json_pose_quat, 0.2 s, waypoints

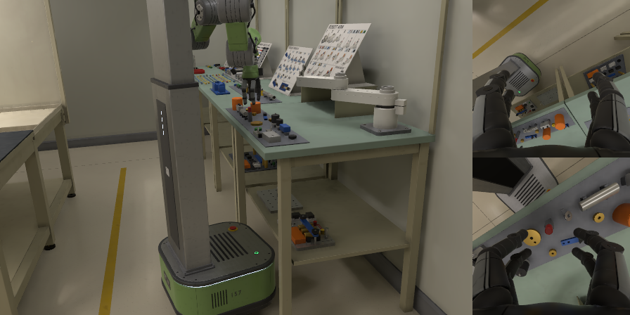R 238 66 882, 0 -1 -100, 64 77 0, 72, tips 19 -44 147, 18 44 147, -18 44 146, -18 -43 146. L 17 542 987, 1 -1 -100, 68 73 0, 126, tips 18 74 147, 18 -74 147, -18 -74 147, -18 74 147. Base. Camera -543 -1559 1196, 37 88 -30, 91 -41 -4
{"right": {"position": [0.238, 0.066, 0.882], "rotation": [0.001, 0.342, 0.940, -0.002], "gripper": 0.072, "thumb": [0.019, -0.044, 0.147], "index": [0.018, 0.044, 0.147], "middle": [-0.018, 0.044, 0.146], "ring": [-0.018, -0.043, 0.146]}, "left": {"position": [0.017, 0.542, 0.987], "rotation": [0.006, 0.368, 0.930, -0.002], "gripper": 0.126, "thumb": [0.018, 0.074, 0.147], "index": [0.018, -0.074, 0.147], "middle": [-0.018, -0.074, 0.147], "ring": [-0.018, 0.074, 0.147]}, "base": [0.000, 0.000, 0.000]}

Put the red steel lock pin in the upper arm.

{"right": {"position": [0.241, 0.063, 0.881], "rotation": [0.000, 0.342, 0.940, -0.001], "gripper": 0.071, "thumb": [0.019, -0.044, 0.146], "index": [0.018, 0.044, 0.146], "ring": [-0.018, -0.044, 0.147]}, "left": {"position": [0.020, 0.539, 0.989], "rotation": [0.003, 0.368, 0.930, -0.001]}, "base": [0.000, 0.000, 0.004]}
